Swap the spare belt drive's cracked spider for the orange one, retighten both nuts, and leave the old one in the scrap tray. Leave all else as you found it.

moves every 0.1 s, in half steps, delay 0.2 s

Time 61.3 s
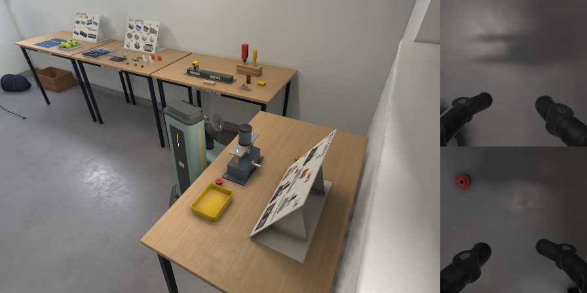C537 R645852580501600500433500426043t500469644i523603629m500529646r477602629e607757523 L476852703500600500567500574041t500530645i523397629m500472646r477397629e407761710

hold
hold
hold
hold
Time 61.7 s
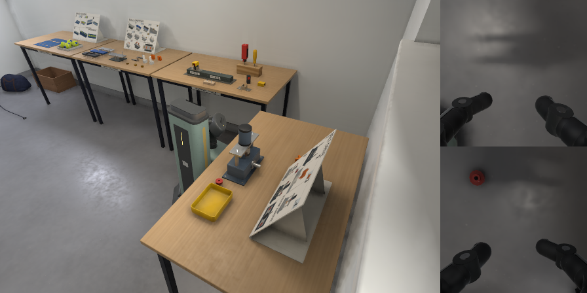C537 R647852584501600500434500425043t500469644i523603629m500529646r477602629e609757525 L477852704500600500566500575041t500530645i523397629m500472646r477397629e407761710

R520518504m500499500
R541540509t500505499i500497502m500491498r500499501e515520537
R558560514t500500501i500499500m500499500r500500499e519532555
R567572515t500505500i500499501m500494499r500499500e520548563
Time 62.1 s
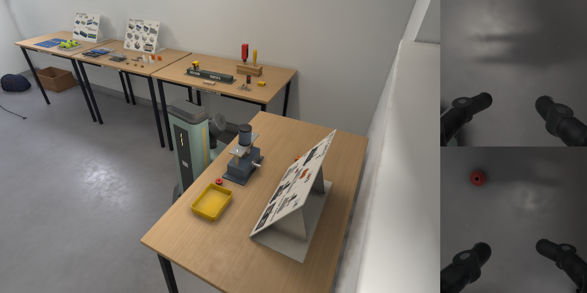C537 R650855584501600500434500425042t500469644i523603629m500529646r477602629e611759529 L477852704500600500566500575041t500530645i523397629m500472646r477397629e407761710

R565580516t500499501i500502499m500503501r500501499e517558568
R558582514m500503501e514556571
R549582513r500503498e507560570
R537578508t500499500r500504496e503558563
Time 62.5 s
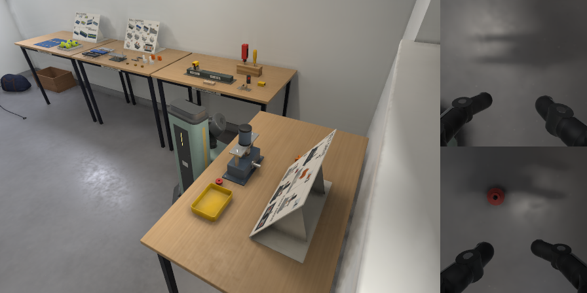C537 R664872587500600500434500425036t500472645i523603629m500525646r477599632e614771545 L477853704500600500566500575041t500530645i523397629m500472646r477397629e407761710

R522560503r500502498e500548542
R511538501e498532524
R504518501e499518511
Re499504503
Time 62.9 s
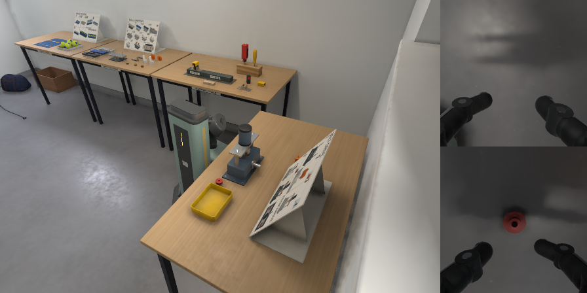C537 R671888589500600500434500425040t500470645i523603629m500528647r477602629e614781555 L477852704500600500566500575041t500530645i523397629m500472646r477397629e407761710

hold
hold
hold
hold
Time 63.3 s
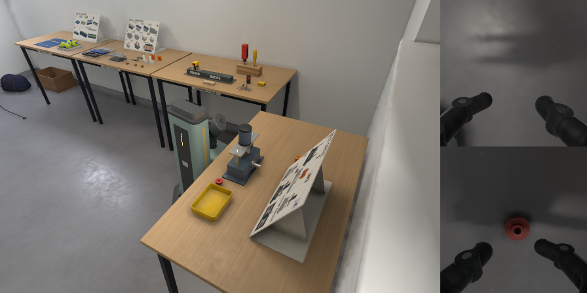C537 R671889589501600500434500425040t500470645i523603629m500528647r477603629e614781555 L477852704500600500566500575041t500530645i523397629m500472646r477397629e407761710

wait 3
R499510496
R497526492
R496534493
R497534497
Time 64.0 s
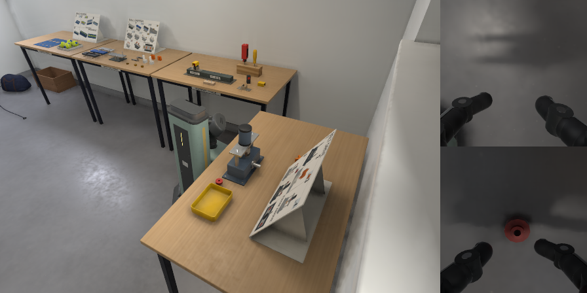C537 R671892588501600500434500425040t500470645i523603629m500528647r477603629e614783555 L477852704500600500566500575041t500530645i523397629m500472646r477397629e407761710

R500530500
R501526497500500500500
R500514500
hold
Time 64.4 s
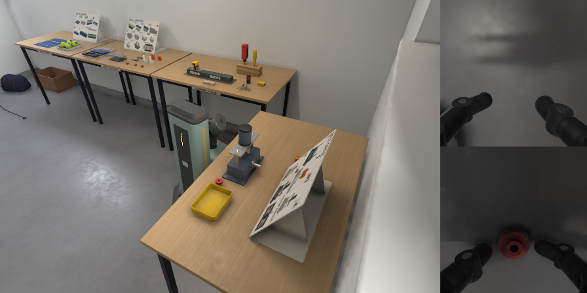C537 R671899588500600500434500425040t500470645i523603629m500528647r477603629e613788558 L477852704500600500566500575041t500530645i523397629m500472646r477397629e407761710

hold
Rt500501500m500499500
Rt500505500m500495500
Rt500508500m500492500
Rt500505500m500490500
Rt500505500m500495500
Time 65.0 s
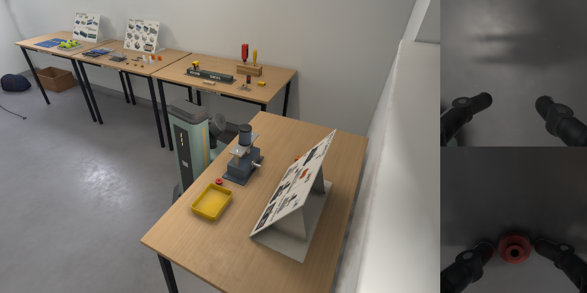C537 R671900588500600500434500425036t500474645i523603629m500527647r477603629e613788558 L477852704500600500566500575041t500530645i523397629m500472646r477397629e407761710

R500502500t500505500m500495500
R500502500t500504499m500492498
Rt500513495i500497502m500477491r500495504
Rt500521491i500494505m500464483r500494505
Rt500524489i500494505m500462480r500494505
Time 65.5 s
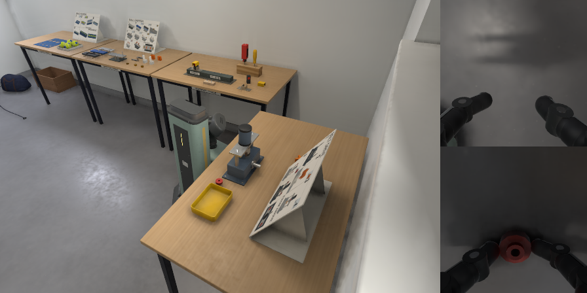C537 R671899588500600500434500425028t500478645i523603629m500523647r477602629e613788559 L477852704500600500566500575041t500530645i523397629m500472646r477397629e407761710

Rt500524489i500494505r500494505
Ri500494505r500494505
Rt500524489i500493505r500493505
Ri500493505r500493504
